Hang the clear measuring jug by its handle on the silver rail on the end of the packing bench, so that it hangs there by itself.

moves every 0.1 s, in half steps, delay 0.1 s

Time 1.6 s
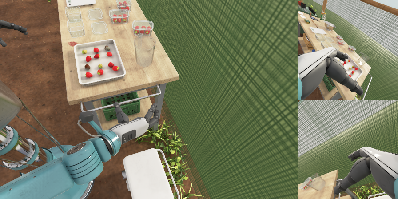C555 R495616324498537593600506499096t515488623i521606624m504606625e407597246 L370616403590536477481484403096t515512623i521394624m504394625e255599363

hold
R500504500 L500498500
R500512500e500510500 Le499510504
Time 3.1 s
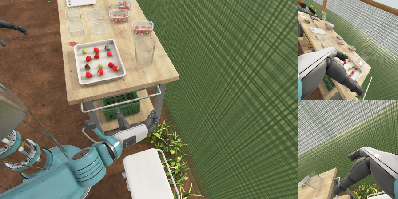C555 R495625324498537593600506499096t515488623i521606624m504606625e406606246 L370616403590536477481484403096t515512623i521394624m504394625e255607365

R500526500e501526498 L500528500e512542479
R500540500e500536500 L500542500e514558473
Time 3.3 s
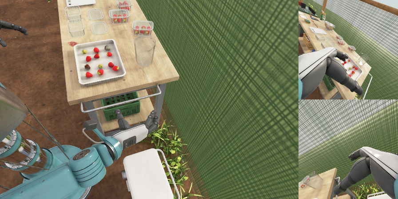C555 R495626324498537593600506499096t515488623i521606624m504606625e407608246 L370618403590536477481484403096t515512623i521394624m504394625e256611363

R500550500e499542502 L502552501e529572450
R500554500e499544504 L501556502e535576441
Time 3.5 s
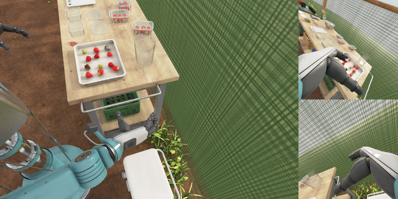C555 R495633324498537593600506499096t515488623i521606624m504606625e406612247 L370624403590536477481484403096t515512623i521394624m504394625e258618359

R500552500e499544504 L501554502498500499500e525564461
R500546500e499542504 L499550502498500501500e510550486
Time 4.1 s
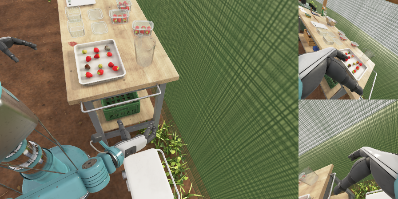C555 R494647324498537593600507499096t515488623i521606624m504606625e406625248 L371640404590537476481482403096t515512623i521394624m504394625e262634354

R500542500e499540504 L501550502498500501500e501542502
R500542500e498540506 L501550502498500501500e501542502
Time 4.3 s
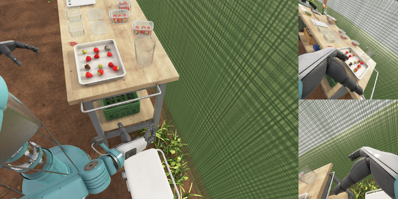C555 R494652324498537593600507499096t515488623i521606624m504606625e406629248 L371645404590537476481482403096t515512623i521394624m504394625e262639354

R500542500e498540506 L501548502498500501500e501540504
R500538500e498540506 L501544502498500501500e501540504
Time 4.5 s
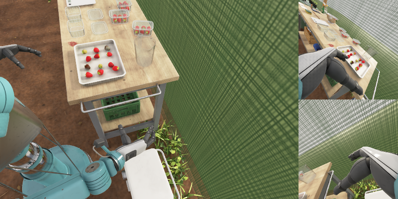C555 R494655324498537593600506499096t515488623i521606624m504606625e405633249 L371649404590537475481481404096t515512623i521394624m504394625e262643355

R500526500e497536503 L500532500e501540504
R500512500e498522501 L500516500e501526502
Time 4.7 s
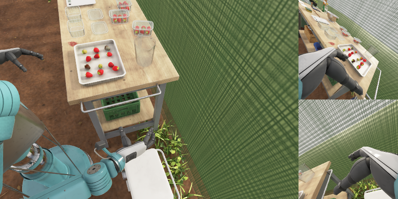C555 R495659324498537593600506499096t515488623i521606624m504606625e405637249 L371654404589537475482480404096t515512623i521394624m504394625e262647355

hold
hold
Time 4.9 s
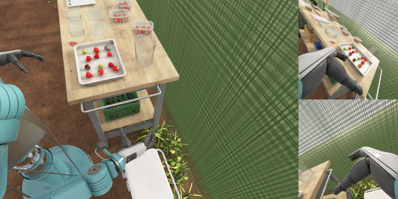C555 R494659324498537593600506499096t515488623i521606624m504606625e405638249 L371655404589537475482480404096t515512623i521394624m504394625e262649355

hold
hold
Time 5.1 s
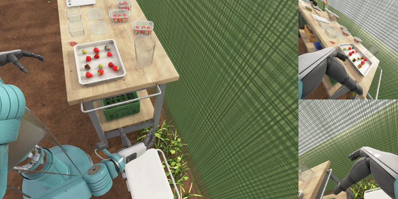C555 R494659324498537593600506499096t515488623i521606624m504606625e405638249 L371655404589537475482480404096t515512623i521394624m504394625e262648355

hold
R498500522498500499500t500504501i500496501m500496500
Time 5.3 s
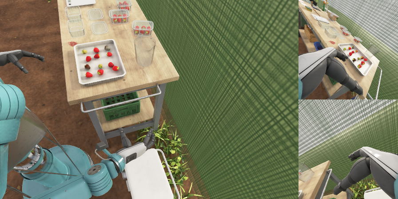C555 R494659324498537593600506499096t515488623i521606624m504606625e405638249 L371655404589537475482480404096t515512623i521394624m504394625e262648355

R497500547496500499500t500510501i500490501m500490500
R495498577495500496500t500511501i500488501m500488500
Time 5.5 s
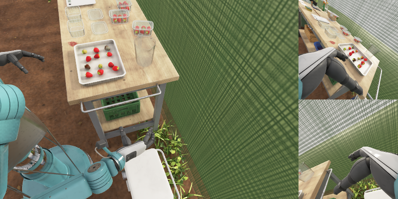C555 R494660330499539592600506499090t515494624i521598626m504600625e407639250 L371655404589537475482480404096t515512623i521394624m504394625e262648355

R493498598495500496500t500512500i500488500m500488500e525544543
R491496614493500496500t500512500i500489500m500488500e532552555
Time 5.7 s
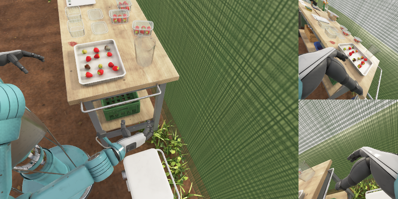C555 R493659338499540592600505499079t515499624i521593626m504594625e409644254 L371655404589537475482480404096t515512623i521394624m504394625e262648355

R491496620491500493500t500512500i500489500m500488500e538554565
R490494622491502493500t500507500i500496500m500497500e542552572
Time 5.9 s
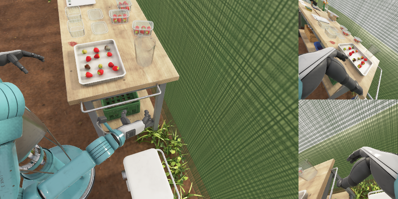C555 R492659351500542591600503499065t515507624i521586626m504587625e413649261 L371655404589537475482480404096t515512623i521394624m504394625e262648355

R490494622491502493500t501523498i500486499m500492499e552544573
R491492620488502492500t500502500i500498500m500497500e562538576
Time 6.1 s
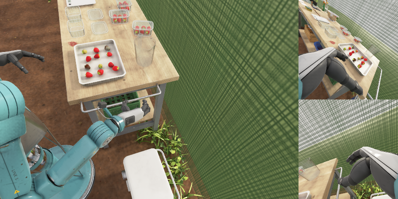C555 R491658364501545589600501498056t515513624i521583625m504585625e418654269 L371655404589537475482480404096t515512623i521394624m504394625e262648355

R491490620486502492500t501517498i500488499m500492499e552538594
R491486620484502489500t499491500i500505500m500500501e552532604
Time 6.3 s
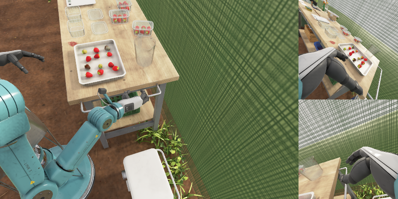C555 R491658376503549587600498498046t515518624i521578625m504581625e424658278 L371655404589537475482480404096t515512623i521394624m504394625e262648355

R490484622482500489500i500504500m500501500e547524613
R491482620481500486500e547514619
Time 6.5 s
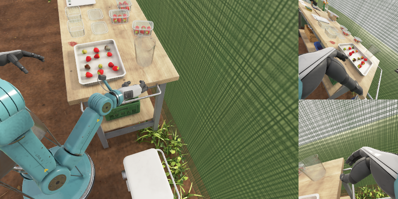C555 R490656389506554584600493497049t515516624i521579625m504581625e429661290 L371655404589537475482480404096t515512623i521394624m504394625e262648355

R490480622479502486500e551502620
R489476621475502485500e546490625
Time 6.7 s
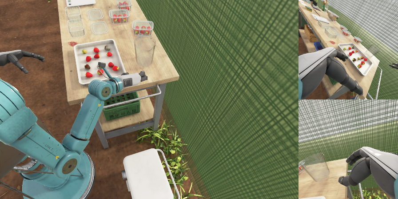C555 R489654404510561578599487497055t515512624i521582625m504582625e434661303 L371655404589537475482480404096t515512623i521394624m504394625e262648355

R489472621474502482500e552474625
R489472621472502482500e545464627
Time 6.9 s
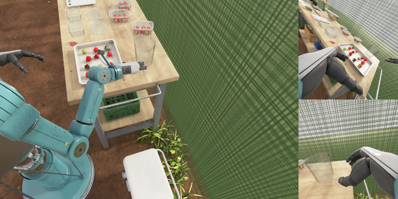C555 R488651417515568572598480498056t515511624i521582625m504582625e439659316 L371655404589537475482480404096t515512623i521394624m504394625e262648355

R489472620472502480500e548450624
R487470619472502482500e545436621
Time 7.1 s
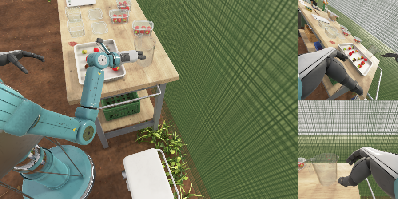C555 R487649429521574564596473500056t515511624i521582625m504582625e443654329 L371655404589537475482480404096t515512623i521394624m504394625e262648355

R489470611472502482500e543422612
R491474597477500485500e535420597
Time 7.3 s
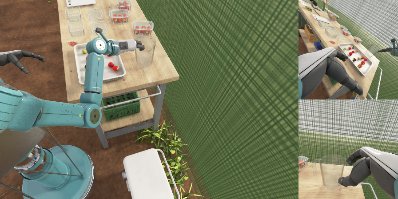C555 R486647437525577558595469501056t515511624i521582625m504582625e448646341 L371655404589537475482480404096t515512623i521394624m504394625e262648355

R494480581481500486500e521424579
R495484561486500490500e505442562
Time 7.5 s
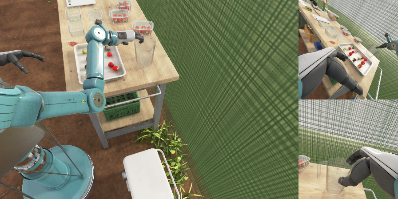C555 R485645446529580553593464503056t515511624i521582625m504582625e450638350 L371655404589537475482480404096t515512623i521394624m504394625e262648355

R494488542490500493500
R496496522
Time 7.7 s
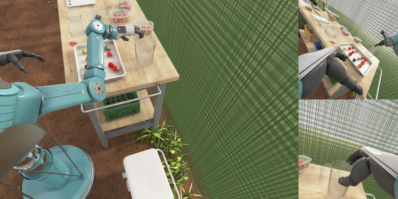C555 R485643450532581549592461504056t515511624i521582625m504582625e450634355 L371655404589537475482480404096t515512623i521394624m504394625e262648355

hold
L500500500
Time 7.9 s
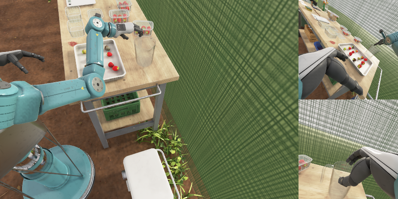C555 R485643451532581548592461505056t515511624i521582625m504582625e449633356 L371655404589537475482480404096t515512623i521394624m504394625e262648355

R500500500
hold
R501510502t501506500i500495500m500495500
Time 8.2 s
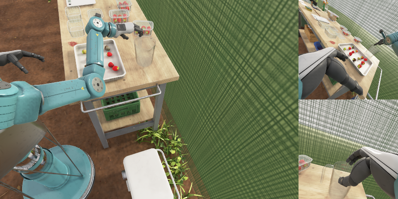C555 R485643451532581549592461505056t515511624i521582625m504582625e449633356 L371655404589537475482480404096t515512623i521394624m504394625e262648355

R503528505
R504546507499502502500t500506500i500495500
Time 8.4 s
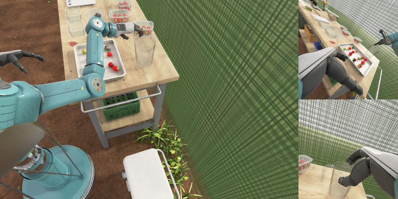C555 R485644452532581549592461505052t515514624i521580625m504580625e449634356 L371655404589537475482480404096t515512623i521394624m504394625e262648355

R504554507t500504500i500495500m500495500
R504556507t500504500i500495500m500495500
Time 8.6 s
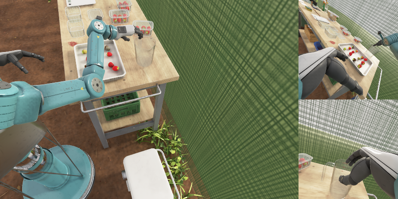C555 R486650453532582548592462504045t515517624i521577625m504577625e447634356 L371655404589537475482480404096t515512623i521394624m504394625e262648355

R507556506i500495500
R505552505t500503500i500495500m500495500
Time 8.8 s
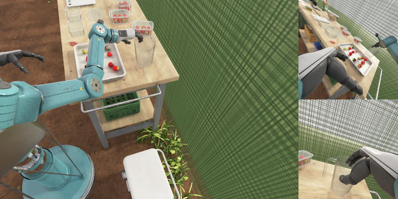C555 R486655453532582548592462504040t515519624i521574625m504574625e446635356 L371655404589537475482480404096t515512623i521394624m504394625e262648355

R502544507t500503500i500495500m500496500
R501530504t500503500i500495500m500495500
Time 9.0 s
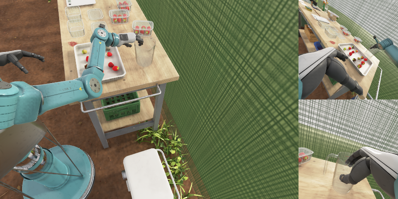C555 R487661454532582548592462504036t515520624i521571625m504571625e445635356 L371655404589537475482480404096t515512623i521394624m504394625e262648355

R501514502t500503500i500495500m500495500
Rt500503500i500495500m500496500
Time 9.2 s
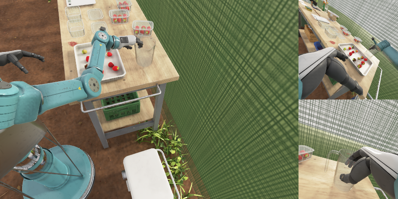C555 R487663454532582548592462504031t515522624i521568625m504569625e445635357 L371655404589537475482480404096t515512623i521394624m504394625e262648355

Rt500503500i500495500m500495500
Rt500503500i500495500m500495500
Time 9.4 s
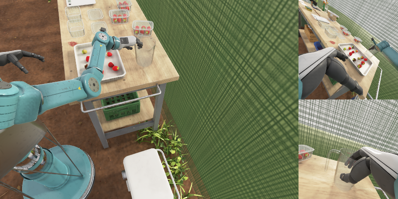C555 R487664454532582548592462504026t515524624i521564625m504565625e445635357 L371655404589537475482480404096t515512623i521394624m504394625e262648355

Rt500504500i500495500
Ri500495500m500495500
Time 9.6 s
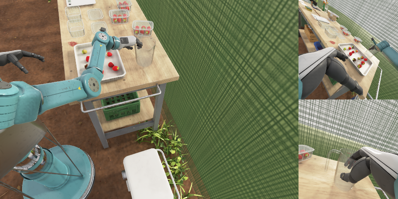C555 R487664454532582548592462504021t515526624i521561626m504562625e445635357 L371655404589537475482480404096t515512623i521394624m504394625e262648355

Rt500504500i500495500m500495500
Rt500504500i500494500m500495500
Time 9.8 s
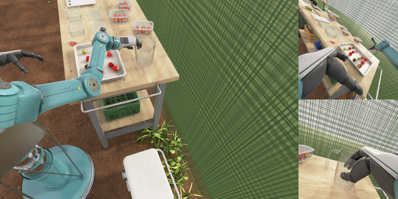C555 R487664454532582548592462504017t515527624i521559626m504560625e445635357 L371655404589537475482480404096t515512623i521394624m504394625e262648355

Rt500504500i500494500m500495500
Rt500504500i500494500m500495500
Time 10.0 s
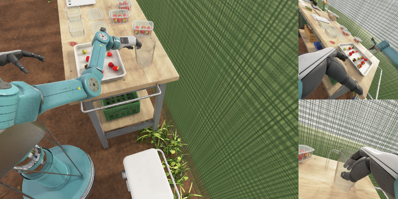C555 R487663454532582548592462504012t516530624i521556626m504557625e445635357 L371655404589537475482480404096t515512623i521394624m504394625e262648355

Rt500504500i500500499m500495500
Rt499504500i500501499m500495500
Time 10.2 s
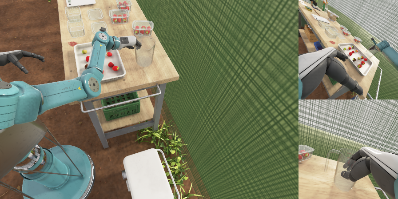C555 R487663454532582548592462504007t516532624i521554626m504554625e445635357 L371655404589537475482480404096t515512623i521394624m504394625e262648355

Rt499504500
Rt500502500
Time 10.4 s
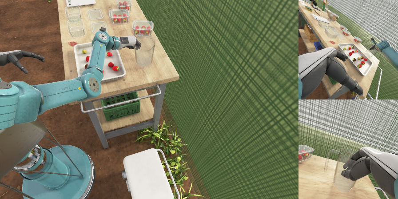C555 R487664454532582548592462504004t515534624i521555625m504551625e445635357 L371655404589537475482480404096t515512623i521394624m504394625e262648355

Rt501511496i499492497m500497498
Rt502517494i499487496m500495497
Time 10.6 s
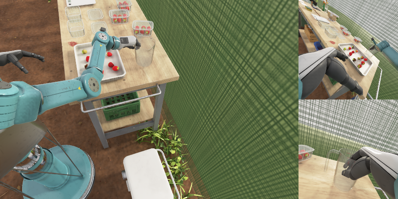C555 R487664454532582548592462504002t515535624i521555625m504551625e445635357 L371655404589537475482480404096t515512623i521394624m504394625e262648355

Rt502518493i499487495m500495496
Rt502520492i499486494m501494496
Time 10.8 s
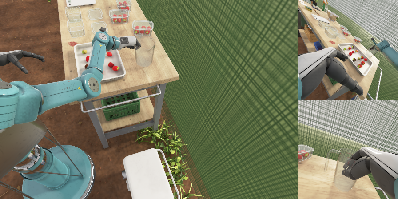C555 R487664454532582548592462504000t516537623i521553625m504550625e445635357 L371655404589537475482480404096t515512623i521394624m504394625e262648355

Rt502523490i499485493m501493496
Rt502523490i499485493m501492496
